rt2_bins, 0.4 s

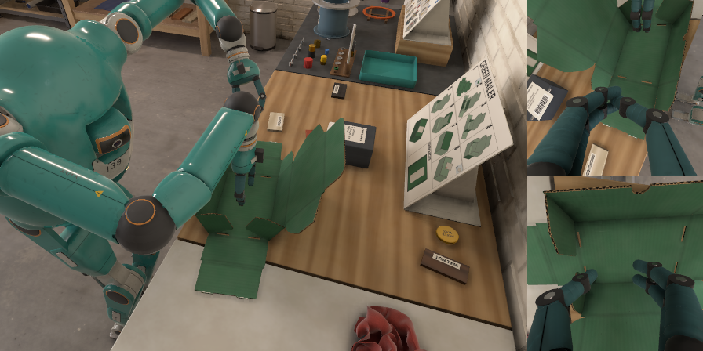R 467 -20 91, 0 0 -100, -6 100 0, 50, tips 0 -34 146, 12 33 147, -12 33 146. L 444 213 157, 42 -50 -76, -90 -32 -28, 0, tips 0 2 142, 12 0 145, -12 0 144. Base. Camera 631 -620 742, -14 71 -70, 98 20 1

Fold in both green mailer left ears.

0 128 128 128 128 128 128 154 128 128 128 128 128 128 128 128 128 84 134 114 127 214 178 255 128 128 128 128 128 128 128 128 128 128 128 128
